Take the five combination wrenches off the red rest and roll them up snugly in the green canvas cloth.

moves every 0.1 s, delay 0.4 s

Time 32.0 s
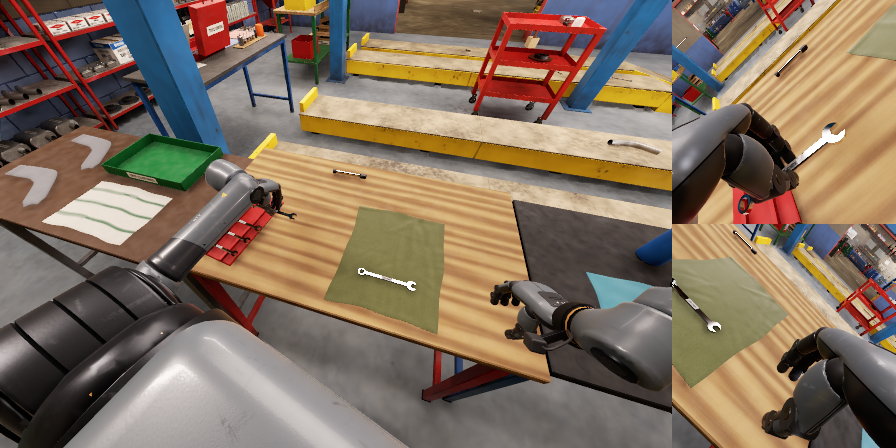C549 R591629298509600504511495599050t517513624i527580625m506580624r484580621e624542200 L451638389497600502456501410007t517467624i524443625m506445625r486457556e407604282

L534500479499499500500
L534500479500499500500
L535500479500499500500
L536501478
L536501478500499500500
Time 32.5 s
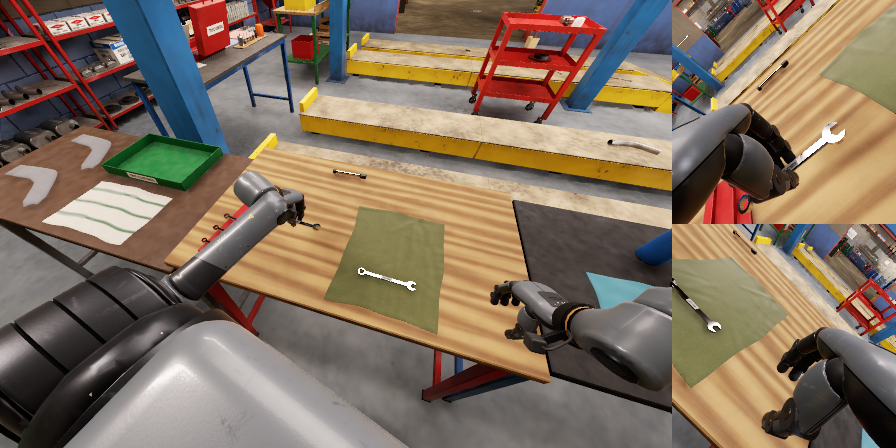C549 R591629298509600504511495599050t517513624i527580625m506580624r484580621e624542200 L470638377497600502458500409007t517467624i524443625m506445625r486457556e412609278

L535500479
L535500480500499499500
L535500481
L535500481499499500500
L534500480
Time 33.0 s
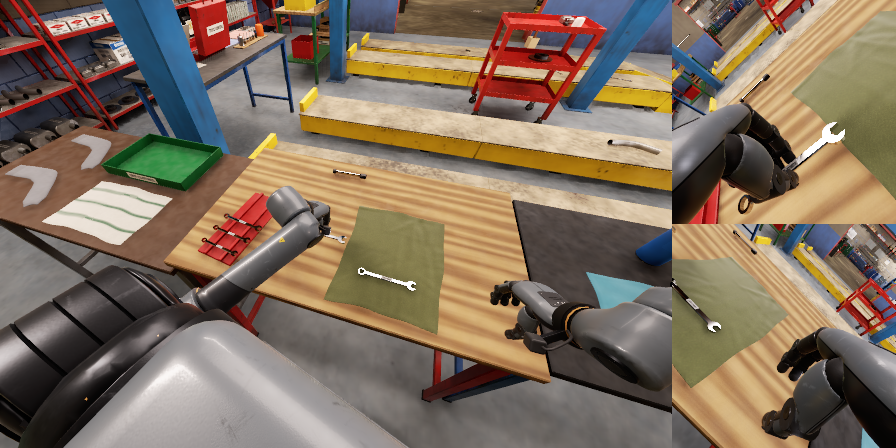C549 R591629298509600504511495599050t517513624i527580625m506580624r484580621e624542200 L489638365497600502460501408007t517467624i524443625m506445625r486457556e419615276

L535500479500499500500
L535500478
L536501478500499500500
L536502479
L536505480
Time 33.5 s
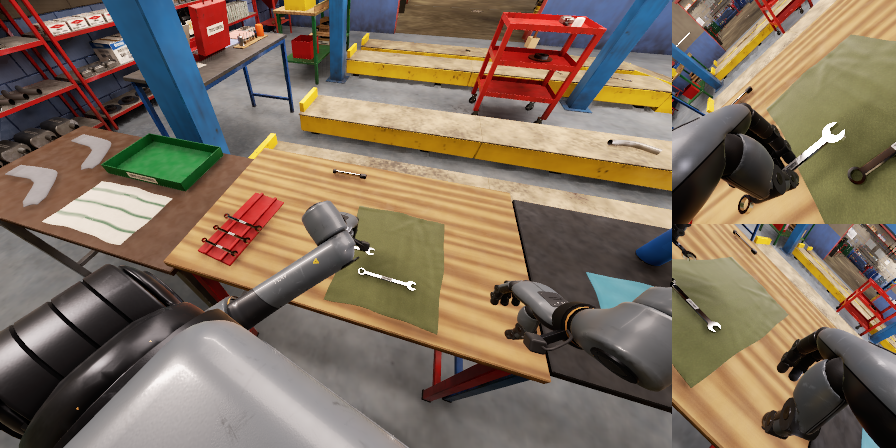C549 R591629298509600504511495599050t517513624i527580625m506580624r484580621e623542200 L508638355497600502462500408007t517467624i524443625m506445625r486457556e430619277

L535509481500499499500
L530514484
L520520488e509501499
L510522493
L503519497
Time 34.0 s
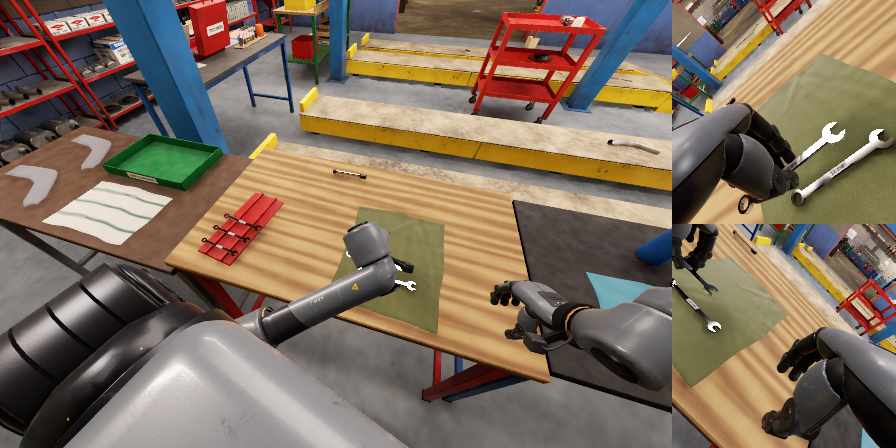C549 R591629298509600504511495599050t517513624i527580625m506580624r484580621e623542200 L528640343497600502463501407007t517467624i524443625m506445625r486457556e443623277

L500512499
hold
L499502500
hold
L500500500
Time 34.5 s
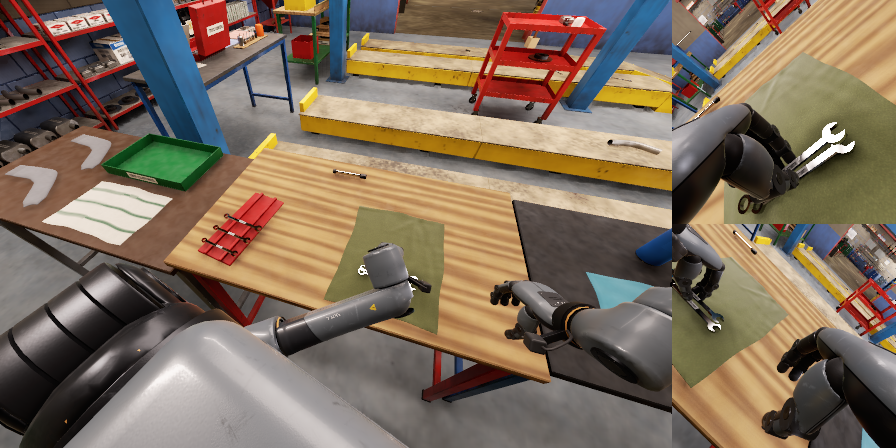C549 R591629298509600504511495599050t517513624i527580625m506580624r484580621e624542200 L536650339497600502464501407007t517467624i524443625m506445625r486457556e448624276

L500500499
L500501499
L500502499
L500502498
L499502498
L499502500
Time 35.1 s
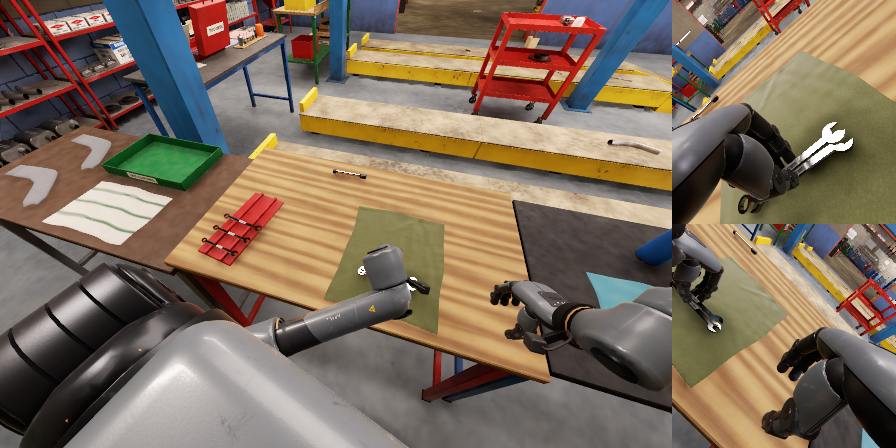C549 R591629298509600504511495599050t517513624i527580625m506580624r484580621e623542200 L535651338498600502464501407007t517467624i524443625m506445625r486457556e447624275

L500502501
L500502500
L500502500
L499502500
L499502501
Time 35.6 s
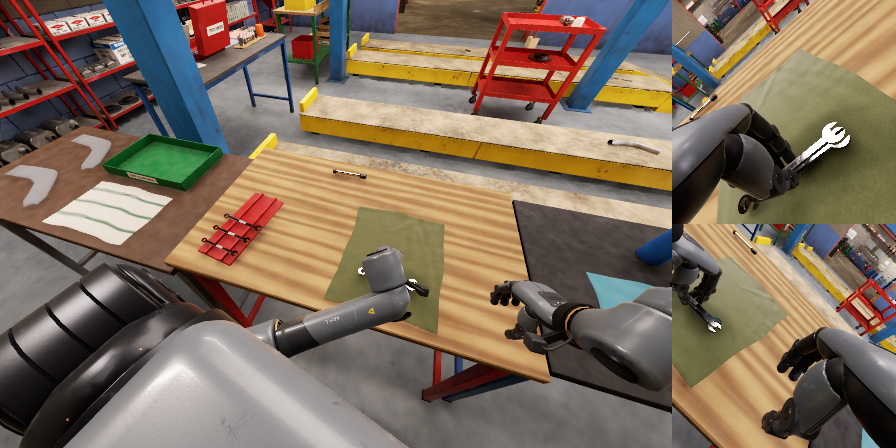C549 R591629298509600504511495599050t517513624i527580625m506580624r484580621e623542200 L535652338498600502464501407007t517467624i524443625m506445625r486457556e447624275

L499502500
L500502500
L500502499
L500500500m500505498
L500499500
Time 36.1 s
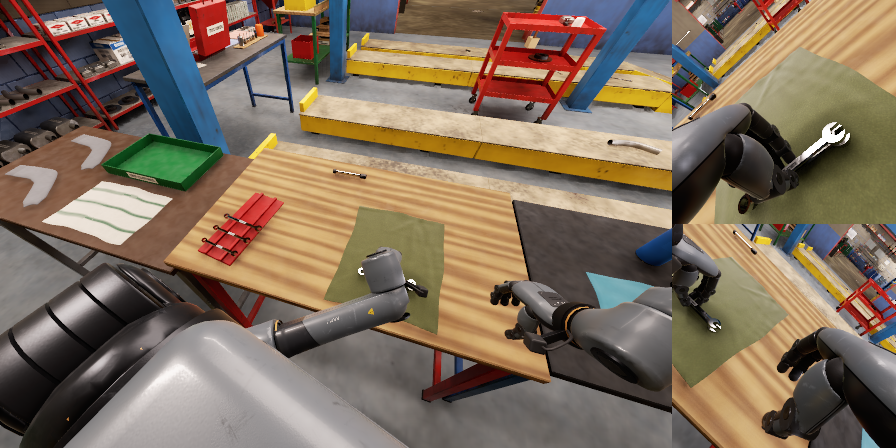C549 R591629298509600504511495599050t517513624i527580625m506580624r484580621e623542200 L535654338498600502464501407007t517467624i524443625m506445625r486457556e446624275

hold
L500500500
hold
hold
Lt501489497i500505498m500505498
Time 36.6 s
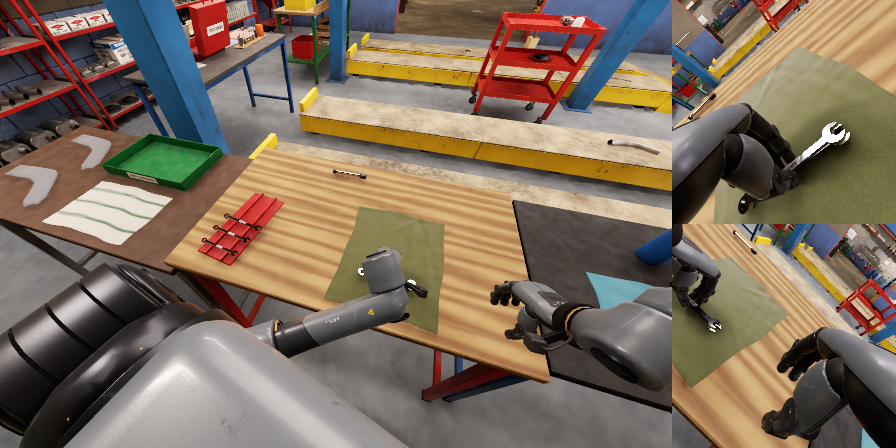C549 R591629298509600504511495599050t517513624i527580625m506580624r484580621e623542200 L535654338498600502464501407007t517467624i524443625m506444625r486457556e446624275

Lt500496499i500502499m500502499
Lt500501500i500499500m500499500
Lt500501500i500499500
Lt500501500i500498500m500498500
Lt500502500i500498500m500497500
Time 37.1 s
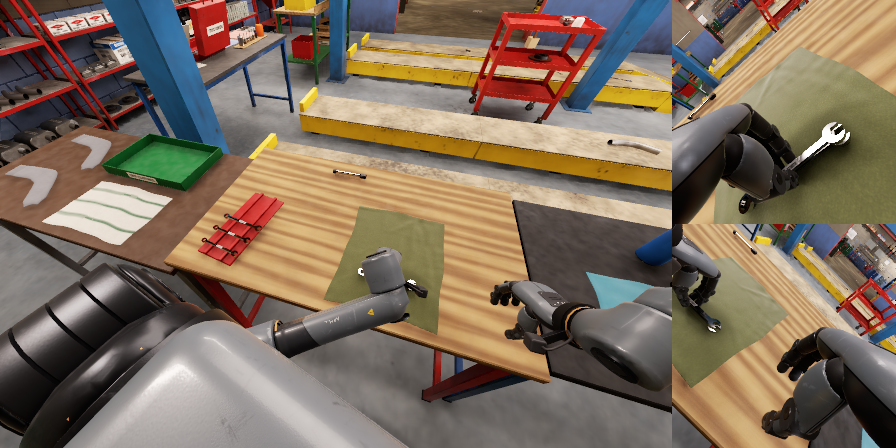C549 R591629298509600504511495599050t517513624i527580625m506580624r484580621e623542200 L535654338498600502464501407007t517467624i524443624m506444625r486457556e446624275

Lt500504500i500495500m500494500r500500501
Lt500506500i501492500m500490500r500501505
Lt500503500r500503506
Lr500502507
Li500499500m500499500r500501505
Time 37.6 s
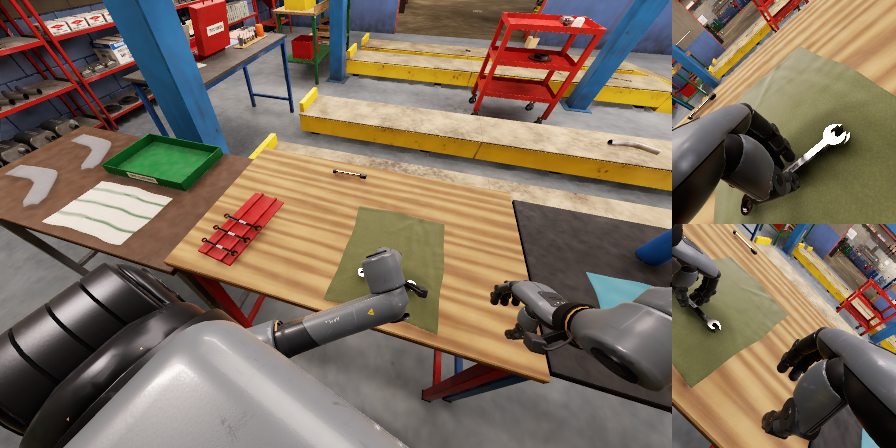C549 R591629298509600504511495599050t517513624i527580625m506580624r484580621e623542200 L535654338498600502464501407013t517470624i525440625m506442625r486457556e446624275

Lr500500504
hold
hold
L500493500500500501500t500504500i500496500m500496500
L500485501
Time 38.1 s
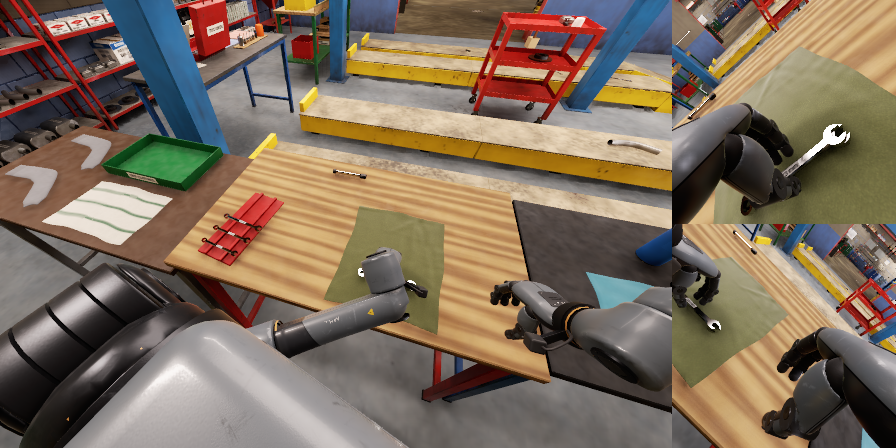C549 R591629298509600504511495599050t517513624i527580625m506580624r484580621e623542200 L535654338498600502464501407025t517474624i525433625m506433625r487460565e446624275

L499476502
L494471503500501500500
L482473508
L469479514501501501500
L461488516
L459494517500501500500
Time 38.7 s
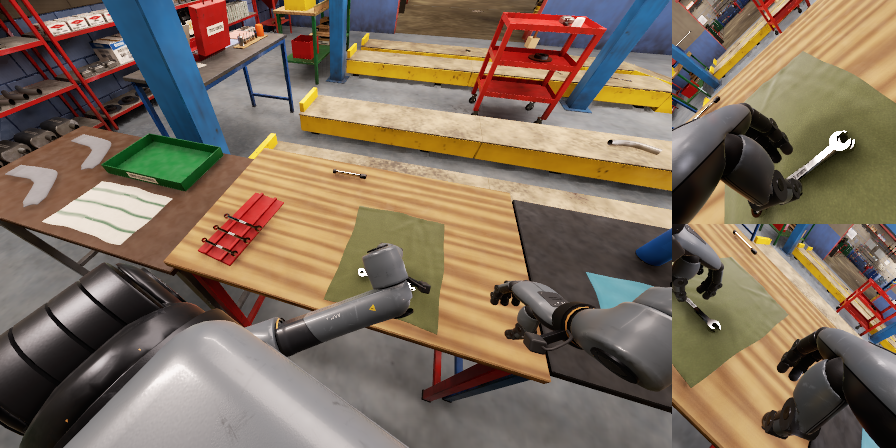C549 R591629298509600504511495599050t517513624i527580625m506580624r484580621e623542200 L535648339497600502464501407032t517477624i526429625m506429625r487460566e448624276

L458497518e468492497
L458498519500501500500
L458499520500502500500
L458499520
L458499519500501501500
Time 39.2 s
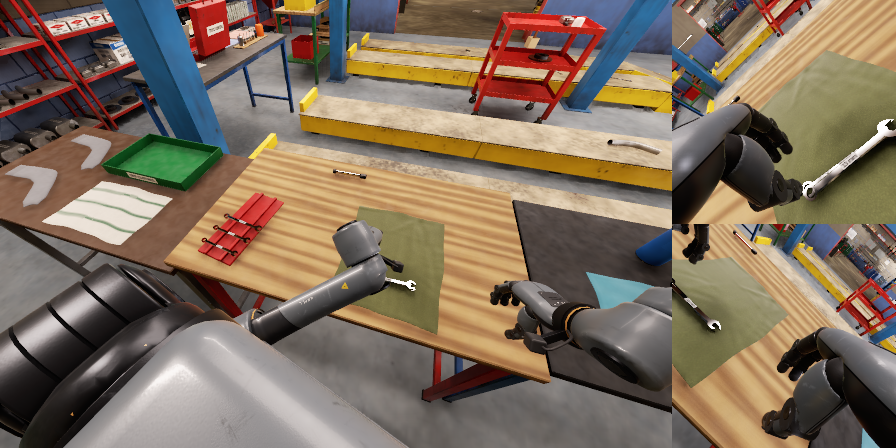C549 R591629298508600504511495599050t517513624i527580625m506580624r484580621e624542200 L519638346497600503462501408032t517478624i526429625m506429625r487460566e438622275

L459500518
L460500518500501500500
L459499519
L459499519500501500500
L459500519
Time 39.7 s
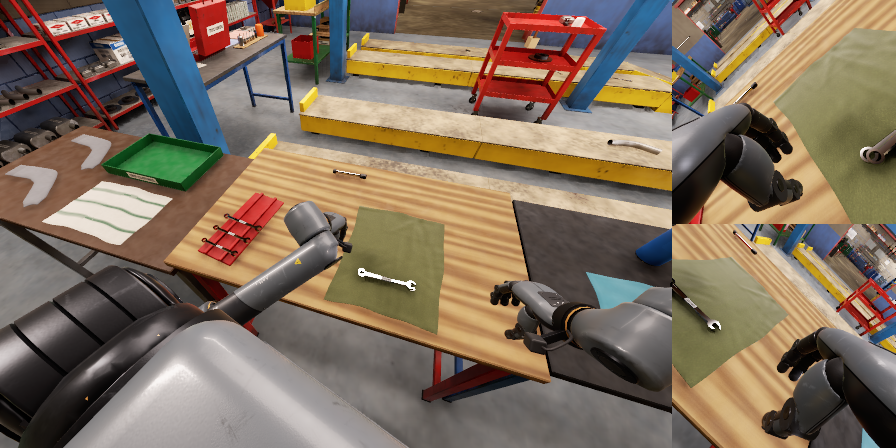C549 R591629298508600504511495599050t517513624i527580625m506580624r484580621e624542200 L496638356497600503459501409032t517478624i526429625m506429625r487460566e422617273

L458500519500501500500
L457500518
L458501518501501500500
L459501518501501501500
L459501518500501501500
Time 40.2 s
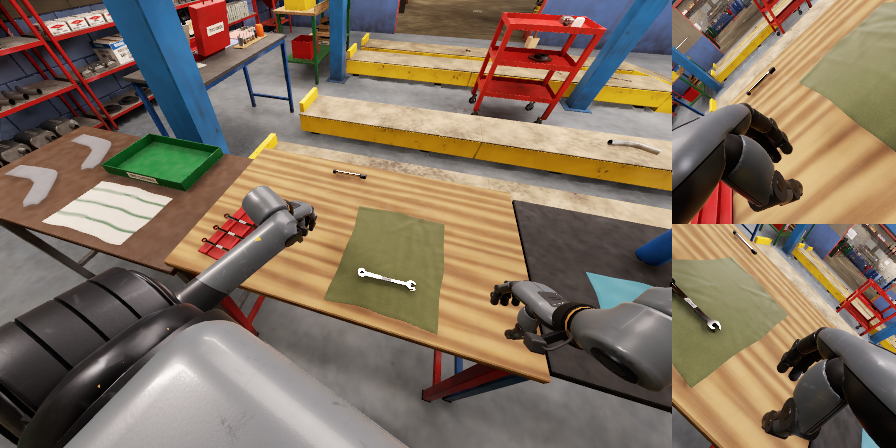C549 R591629298508600504511495599050t517513624i527580625m506580624r484580621e624542200 L474638367497600502458501409032t517478624i526429625m506429625r487460566e411610271

L459501519500501500500
L459501519500501500500
L458502518500501500500
L459503518500501500500
L460504518500501500500
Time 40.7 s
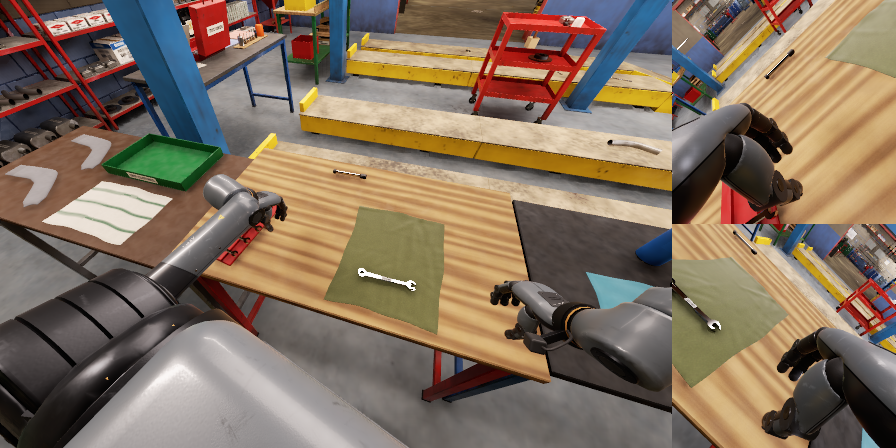C549 R591629298508600504511495599050t517513624i527580625m506580624r484580621e624542200 L451638377497600503455501411032t517478624i526429625m506429625r487460566e404604271

L466509516
L474514513
L484515508
L492514503
L497509500
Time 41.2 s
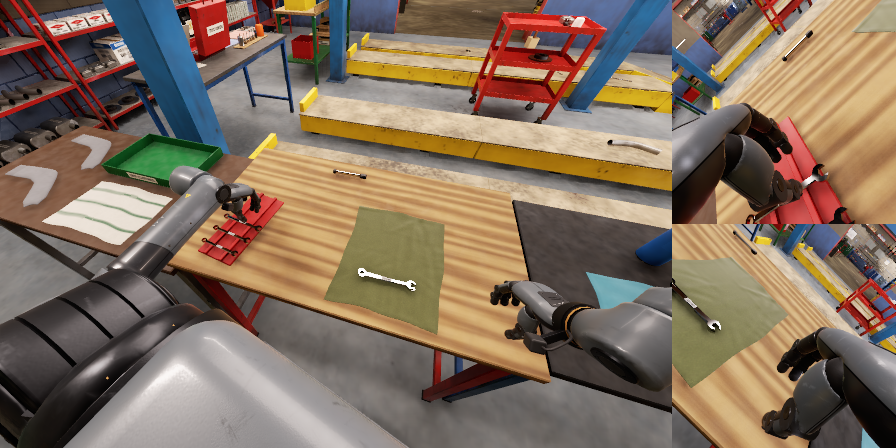C549 R591629298509600504511495599050t517513624i527580625m506580624r484580621e624542200 L428639387497600502453501412032t517478624i526429625m506429625r487460566e399598275

hold
hold
hold
L500501500
L500503500
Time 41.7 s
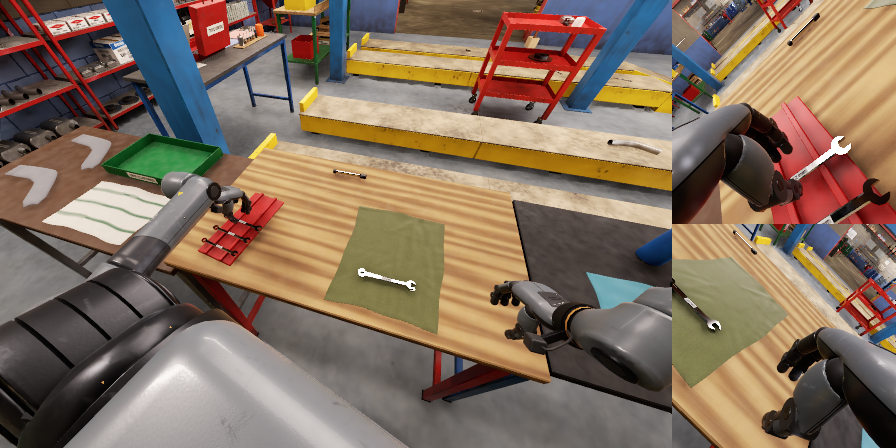C549 R591629298509600504511495599050t517513624i527580625m506580624r484580621e624542200 L420646391497600503453501412032t517478624i526429625m506429625r487460566e400598278

L500504500
L500505500
L500505500
L500505500
L499506499
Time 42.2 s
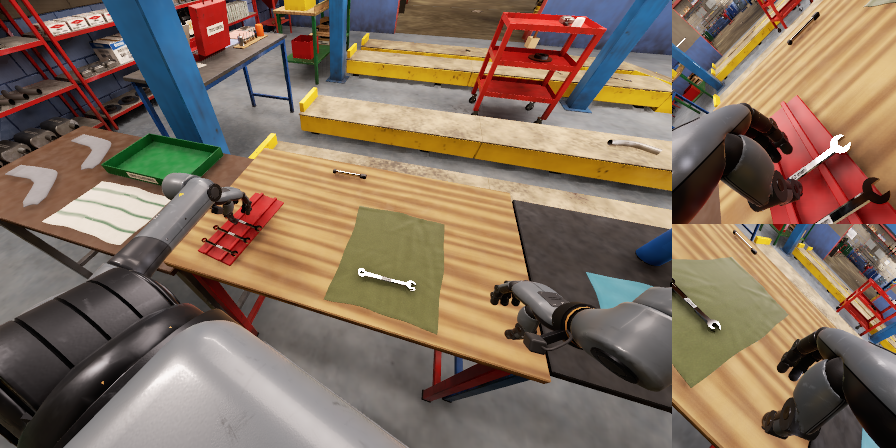C549 R591629298509600504511495599050t517513624i527580625m506580624r484580621e624542200 L420647391497600503453501412032t517478624i526429625m506429625r487460566e400598278

L499506499
L500506500
L501504500
L500503500
hold
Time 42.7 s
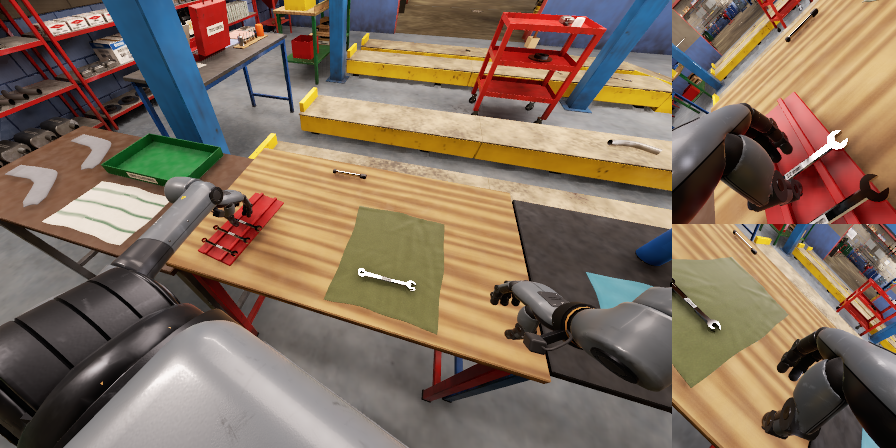C549 R591629298509600504511495599050t517513624i527580625m506580624r484580621e624542200 L420650391497600503453501412032t517478624i526429625m506429625r487460566e401599278

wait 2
Lt500493500i500505500m500505500
hold
Lt500493500i500505500m500505500
Lt500494500i500505500m500505500
Lt500495500i500505500m500505500
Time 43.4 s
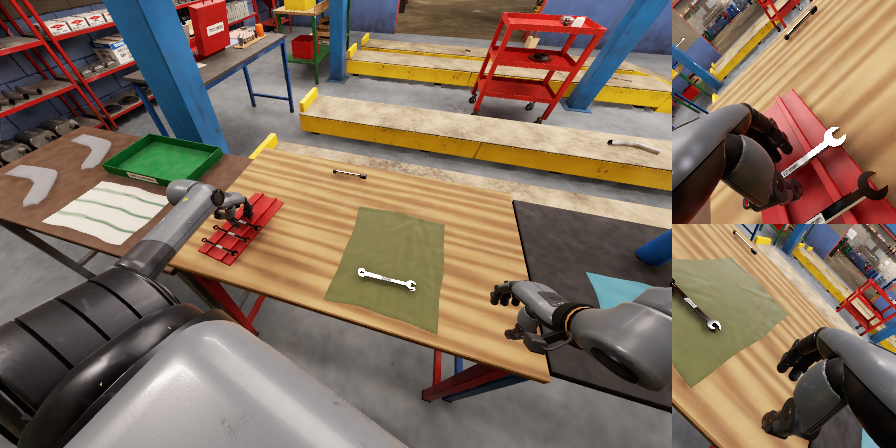C549 R591629298509600504511495599050t517513624i527580625m506580624r484580621e624542200 L420652391497600503453501412032t517478624i526429625m506429625r487460566e401600278

Lt500495500i500505500m500505500
Lt500494500i500505500m500505500
Lt500494500i500505500m500505500
Lt500499500i499505500m500501500
Lt500495498i500502499m500502499
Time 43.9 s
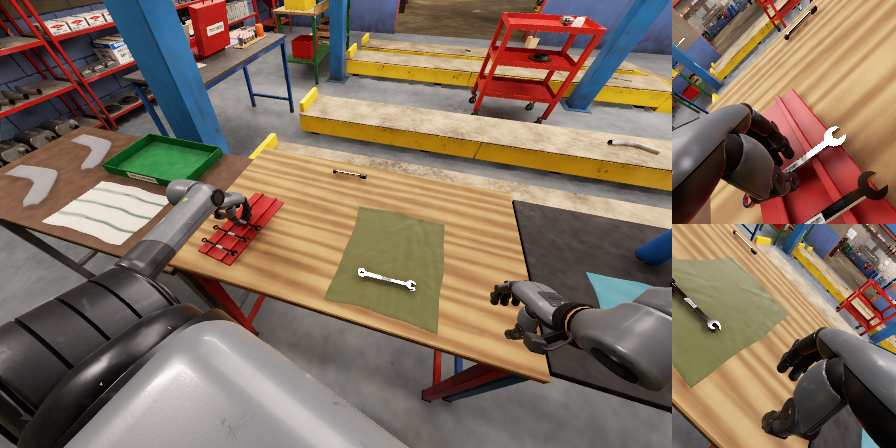C549 R591629298509600504511495599050t517513624i527580625m506580624r484580621e624542200 L420652391497600503453501412014t517468624i525437625m506437625r487460566e401600278

Lt501490497i500503499m500504498r500500498
Lt502486495i500504498m500506497r500500497
Li500506497r500500497
Lt502487495i499507497m500507497r500500497
Lt501487496r500500497
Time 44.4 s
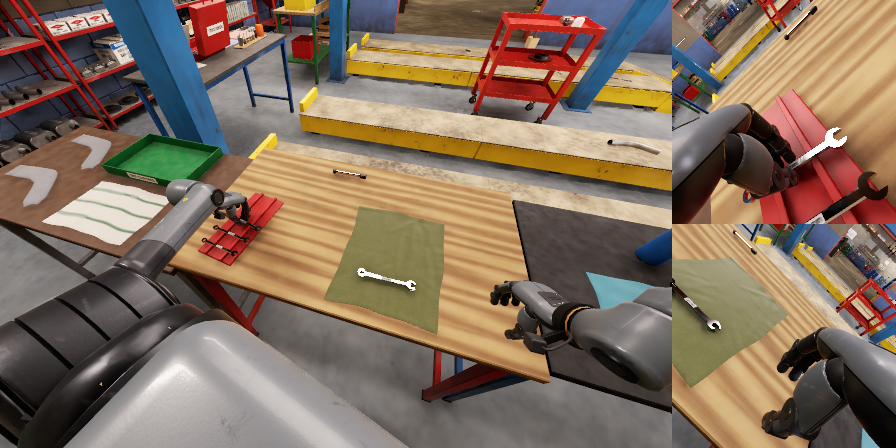C549 R591629298509600504511495599050t517513624i527580625m506580624r484580621e623542200 L420652391497600503453501412007t516465624i525441625m506441625r487460566e401600278

Lr500500497
hold
L500497500r500500497
L500491499
L501483499
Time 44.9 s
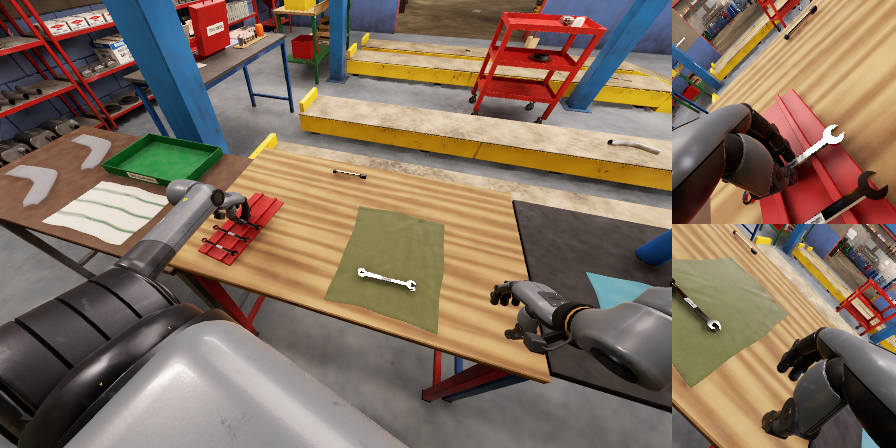C549 R591629298509600504511495599050t517513624i527580625m506580624r484580621e624542200 L420652391497600503453501412005t517463624i525441624m506441624r487460561e401600278

L504476498m500506498r500499499
L512474494
L523477489
L531484485500499500500r500499499
L535491483
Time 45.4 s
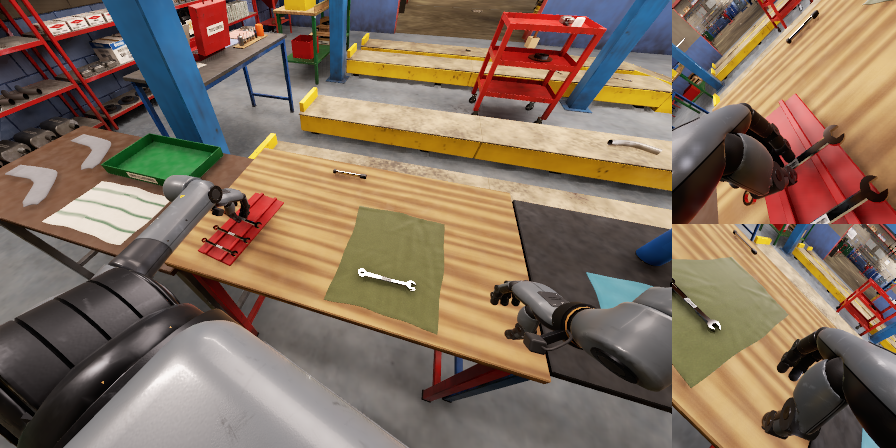C549 R591629298509600504511495599050t517513624i527580625m506580624r484580621e624542200 L420647390497600503453501412005t517463624i525441624m506442624r487460558e401599277

L536496483500499500500i500503500r500499499
L537497485r500499500
L490501504t500502502i500501501m500502501r500502510
Li500503501
Li500504500m500502501
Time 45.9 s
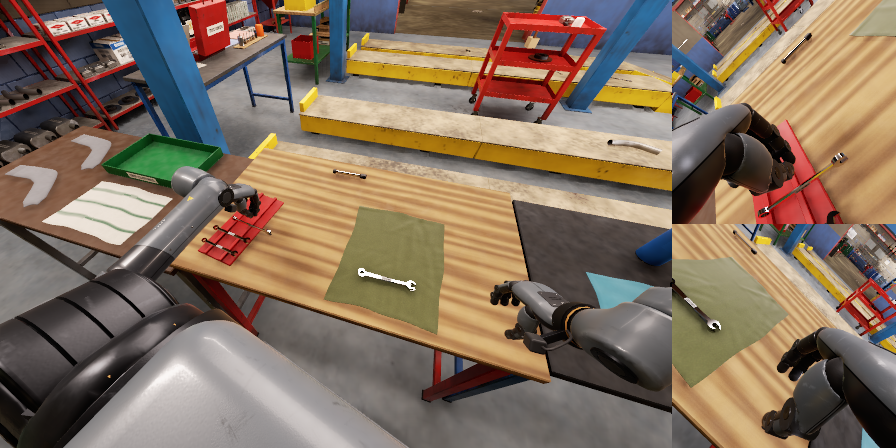C549 R591629298509600504511495599050t517513624i527580625m506580624r484580621e623542200 L435638383497600503454501411000t517455622i524445623m506446623r487458557e399599273

Lt501497499i500503499m500501500
Lt501491497i500505498m500504498r500499498
Lt502487495i499506497m500506497r500500497
Lt501489496i500506498m500504498
L499503500500501501500t501499499i500499500m500496500r500501500
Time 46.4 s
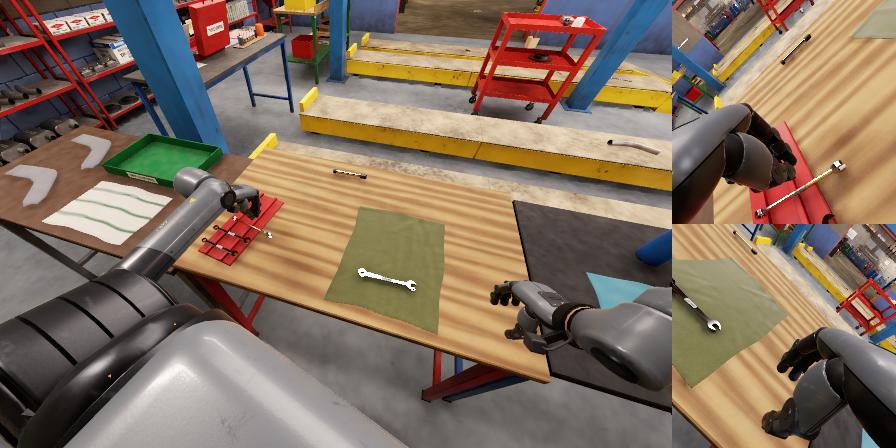C549 R592629298509600504511495599050t517513624i527580625m506580624r484580621e624542199 L435638383497600503455501411000t517459624i524447625m506448625r487460566e400599272

L499505500501501502500t500513501i501489501m500487501r500500502
L499507500502500503500t500520501i501485500m500482501r500500503
L500509499502500503500t500519501i501486500m500485501
L500511499502500504500t500511500m500492500
L499512500502500505500
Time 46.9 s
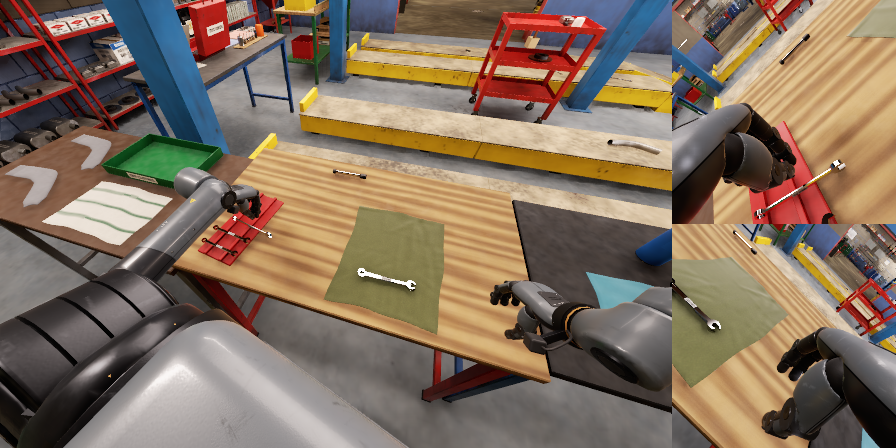C549 R591629298509600504511495599050t517513624i527580625m506580624r484580621e624542200 L434639383496600503454501411000t517457623i524445625m506446624r487460564e400599272

L499511500502500504500
L499510499502500503500i500499500
L499508499501500503500
L499505500
L500502500
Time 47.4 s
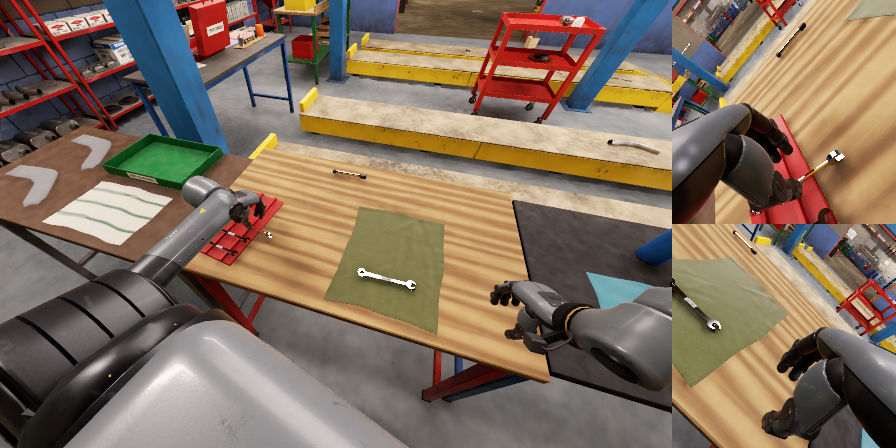C549 R591629298508600504511495599050t517513624i527580625m506580624r484580621e623542200 L434644383489599507454501411031t517477624i526430625m506429625r487460567e401601271

hold
hold
hold
L500501500
L500502500
L500503501
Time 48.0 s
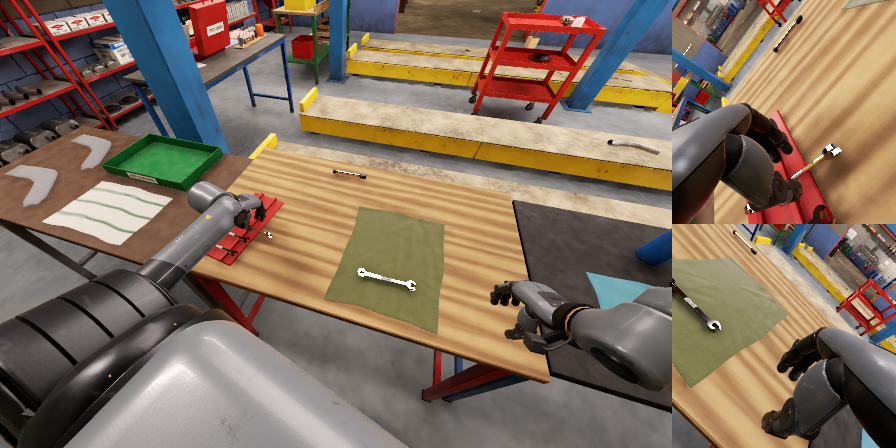C549 R591629298509600504511495599050t517513624i527580625m506580624r484580621e624542200 L434647383486599508454501411032t517478624i526429625m506429625r487460567e402602270

L500504501
L500506500
L500506500501500500500
L500505500
L499505500
L499505501
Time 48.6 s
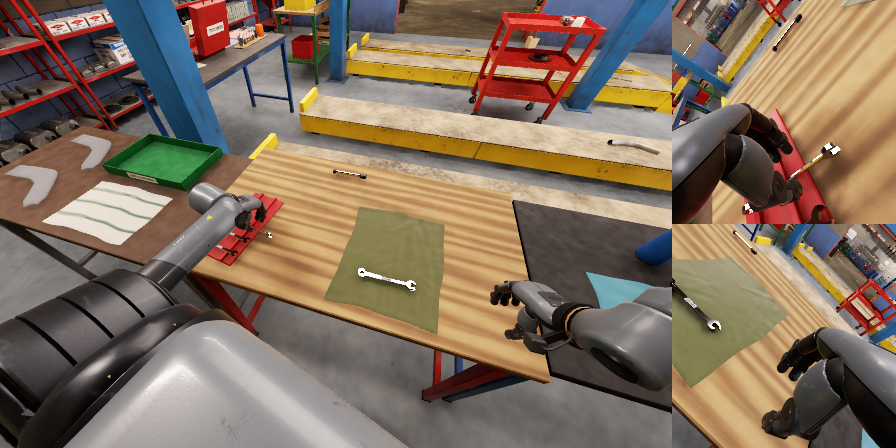C549 R591629298509600504511495599050t517513624i527580625m506580624r484580621e624542200 L434648383486599508454501411032t517478624i526429625m506429625r487460567e402602271

L500505501
L500505500
L499505500
L499503499
hold
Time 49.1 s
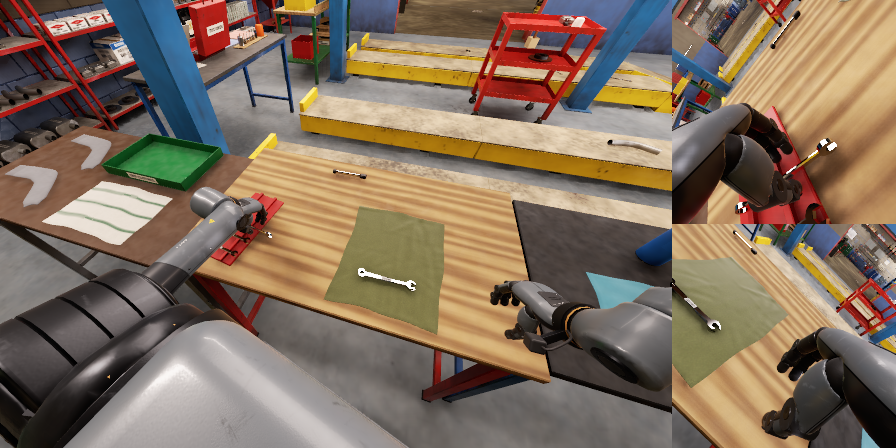C549 R591629298509600504511495599050t517513624i527580625m506580624r484580621e624542200 L433651384485599509454501411032t517478624i526429625m506429625r487460567e403603270

L499501500
hold
hold
L499501499t500497500i500503500m500502500
Lt500494500i499506500m500505500
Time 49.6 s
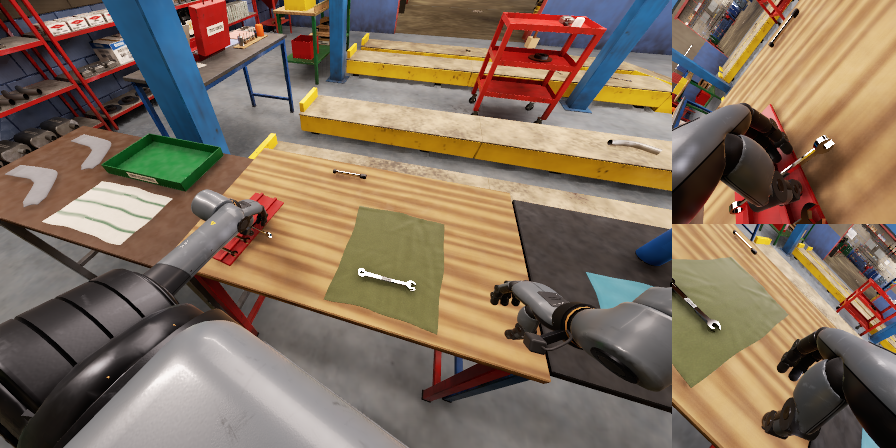C549 R591629298509600504511495599050t517513624i527580625m506580624r484580621e623542200 L433653384486599509454502411032t517478624i526429625m506429625r487460567e403603270

L499501499m500505500
L499501499t500495500i499507500m500505500
Lt500496500i499507500m500505500
Lt500496500i499507500m500505500
Lt500496500i499508499m500505500
Lt500496500i499508499m500505500
Lt500495500i499507500m500505500
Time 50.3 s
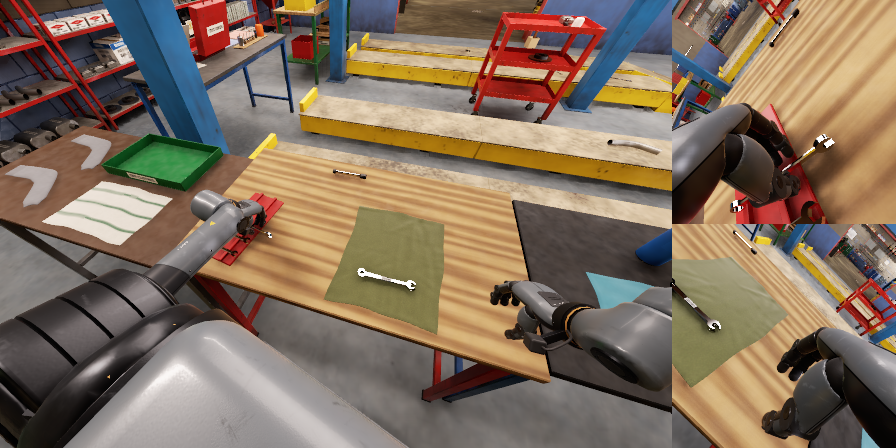C549 R591629298508600504511495599050t517513624i527580625m506580624r484580621e623542200 L433653383486599509454502411021t517472624i525434625m506435625r487460567e403603270

Lt500495500i500505500m500506500
Lt500499500m500506500
Lt500497499i500504498m500501499
Lt501492497i500506498m500501498r500500499
Lt501487496i499507498m500502498r500500497
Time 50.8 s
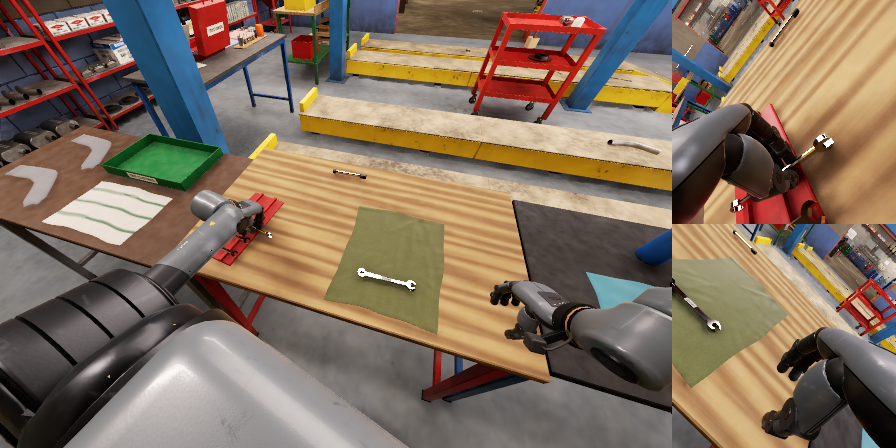C549 R591629298508600504511495599050t517513624i527580625m506580624r484580621e623542200 L433653383486599509454502411005t517466624i524445625m506443625r487460567e403603270

Lt502487496i499507498m500504498
Li499507497m500505497r500500497
Lr500500497
L500499500r500500497
L500496500
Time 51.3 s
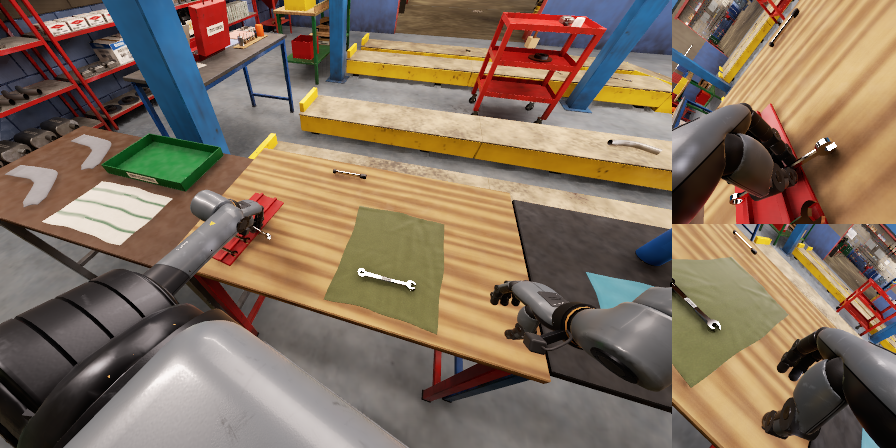C549 R591629298508600504511495599050t517513624i527580625m506580624r484580621e623542200 L433653383486599509454502411001t516464623i524447625m506445624r487460565e403603270

L500494500i499508497m500505498r500500497
L500493500
L501493500499500500500
L501494500m500504498r500499498
L500496500
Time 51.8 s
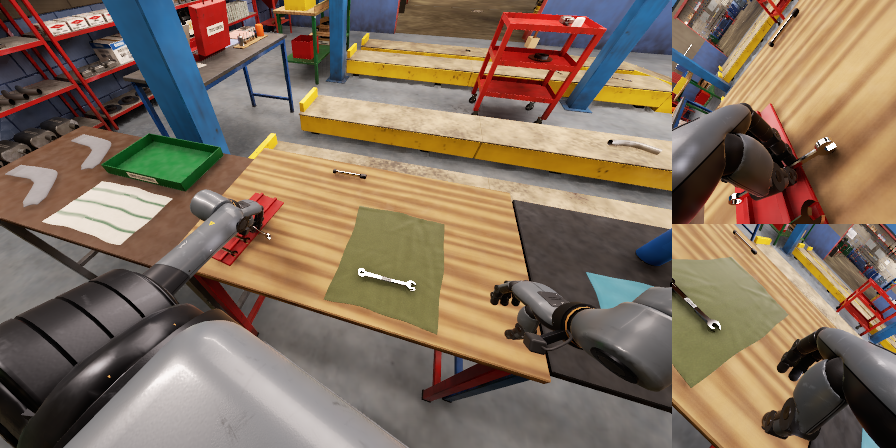C549 R591629298509600504511495599050t517513624i527580625m506580624r484580621e624542200 L433652383486599509454501411000t516463623i524447625m506446624r487460561e403603270

hold
Lr500498499
hold
L500499500
L500494500
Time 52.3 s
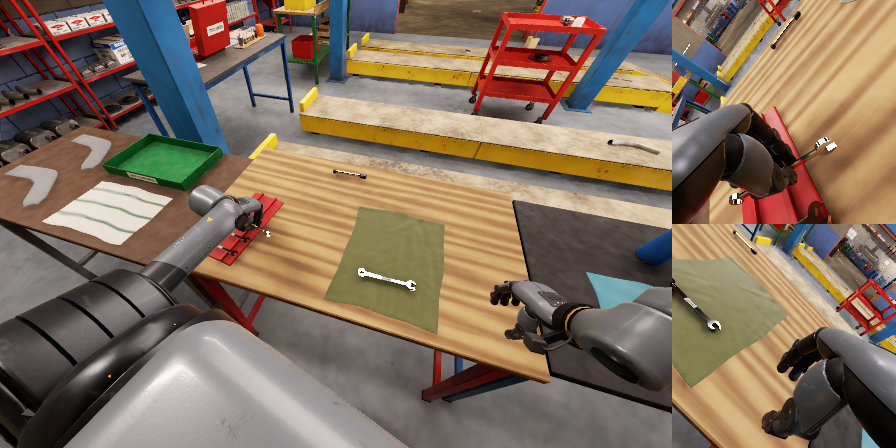C549 R591629298509600504511495599050t517513624i527580625m506580624r484580621e623542200 L433650383485599508454500411000t516463623i524447625m506446624r487459557e402602270

L501488500
L504483498500500499500
L509480496499500499500
L518482492498499499500
L527486489497498499500
L532491487496498500500
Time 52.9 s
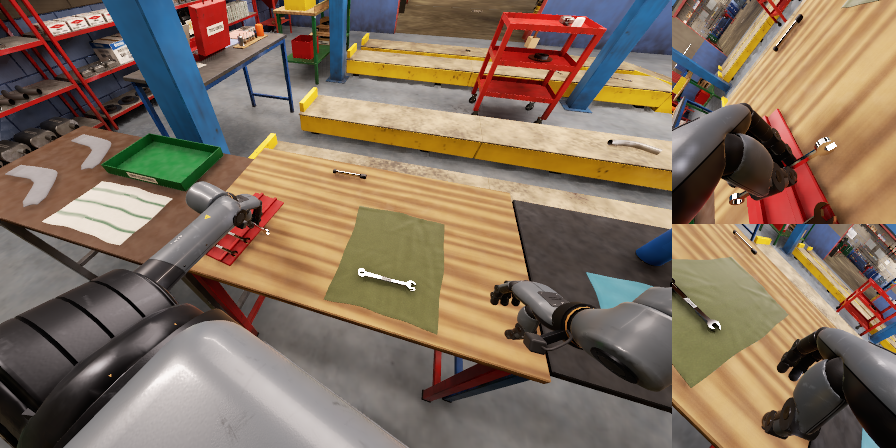C549 R591629298509600504511495599050t517513624i527580625m506580624r484580621e624542200 L433646383486599508454501411000t516463623i524447625m506446624r486457556e401601270

L533494487495498500500
L533496487495497501500
L533497486495497501500
L534498486495497501500
L534499486494497501500
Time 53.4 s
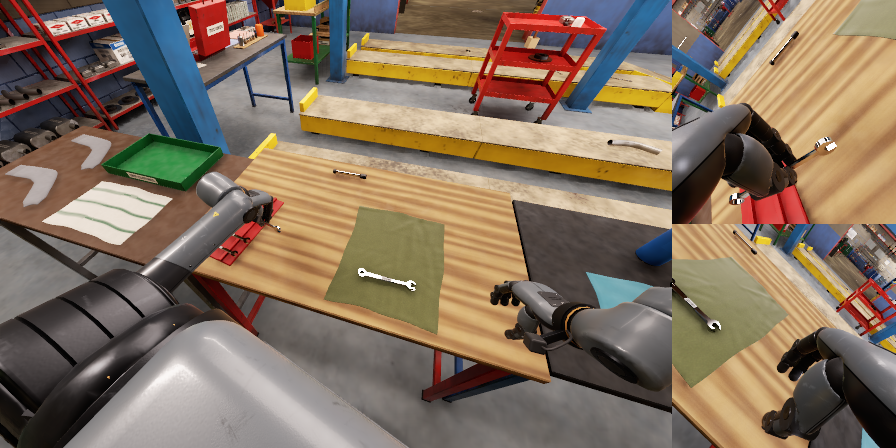C549 R591629298509600504511495599050t517513624i527580625m506580624r484580621e624542200 L446639378487599503456497410000t516463623i524447625m506446624r486457556e402602271

L534499486494497501500
L535499486494497501500
L534499487494497501500
L533499488495497501500
L534500488494497501500
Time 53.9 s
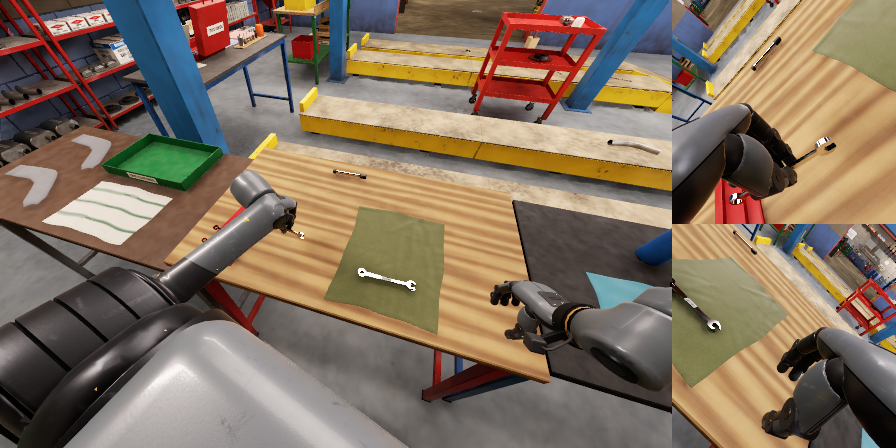C549 R591629298509600504511495599050t517513624i527580625m506580624r484580621e624542200 L464638370485599492462487408000t516463623i524447625m506446624r486457556e407606277

L534500487494497501500
L533500487494497501500
L533501487494497501500
L533500487495497501500
L532500486495498501500
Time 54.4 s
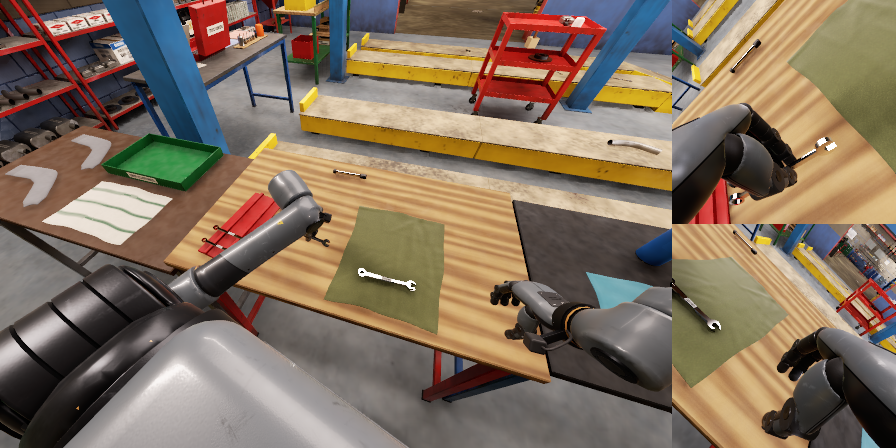C549 R591629298509600504511495599050t517513624i527580625m506580624r484580621e624542200 L482638363484597481468476408000t516463623i524447625m506446624r486457556e417610286

L533500485494498501500
L534501486494497501500
L535501487495497501500
L534501487495497501500
L533501487495497501500
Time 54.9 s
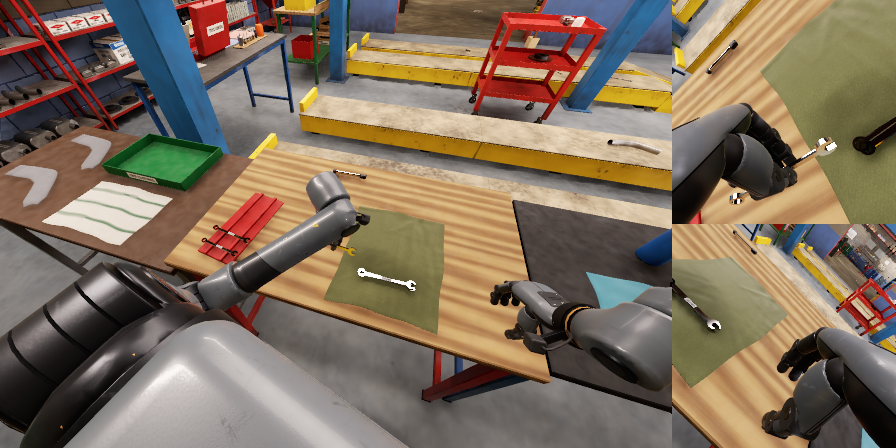C549 R591629298509600504511495599050t517513624i527580625m506580624r484580621e623542200 L500639355483594470473466410000t516463623i524447625m506446624r486457556e430614293

L533502486495497501500
L533502485495498501500
L532503485496498501500
L532506485497498501500
L530509484
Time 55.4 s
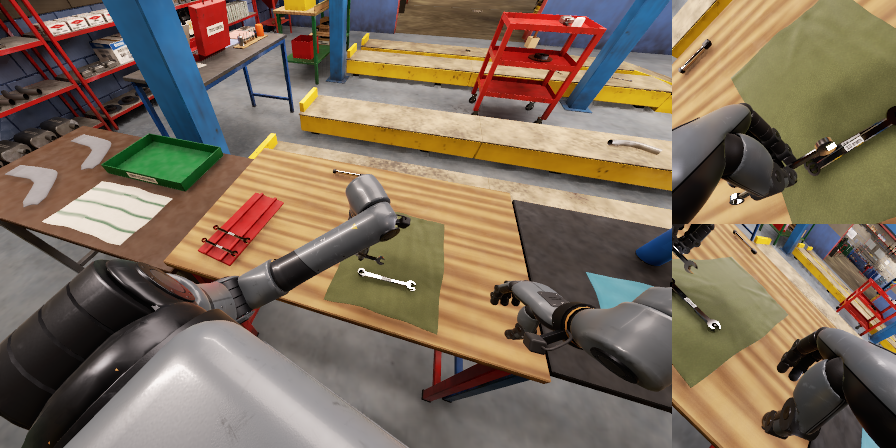C549 R591629298509600504511495599050t517513624i527580625m506580624r484580621e623542200 L518640348483590460479457412000t516463623i524447625m506446624r486457556e447617297

L522514487
L513519491
L506518495
L501514499
L500508500
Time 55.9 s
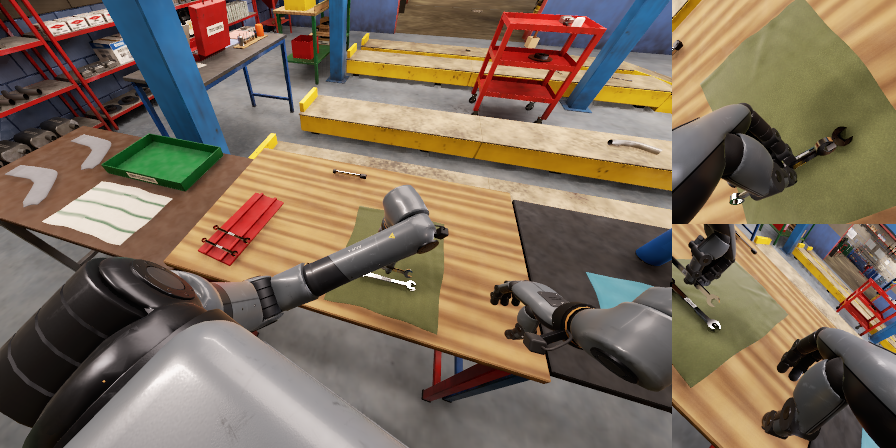C549 R591629298509600504511495599050t517513624i527580625m506580624r484580621e623542200 L535644339482587454483451414000t516463623i524447625m506446624r486457556e461617298

hold
Lt503488496m500503499
hold
hold
L500501501
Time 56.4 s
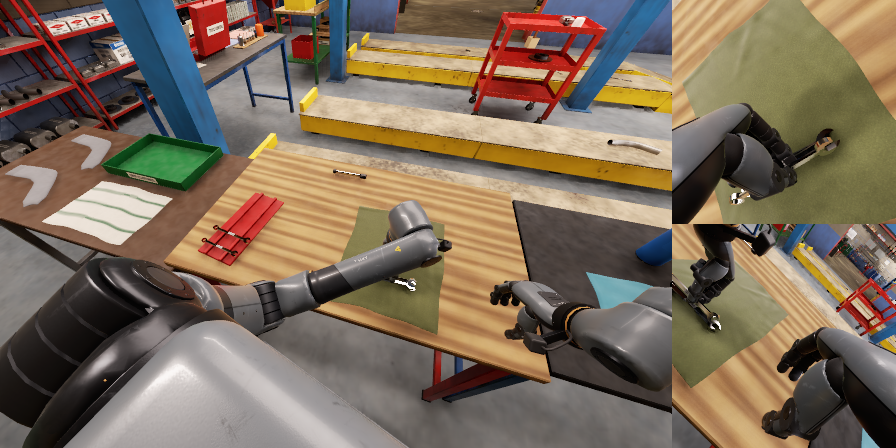C549 R591629298509600504511495599050t517513624i527580625m506580624r484580621e624542200 L538651337482587454483451414000t516463623i524447625m506446624r486457556e463618296

L501502502
L502503501
L502503501
L501502500
L500502500
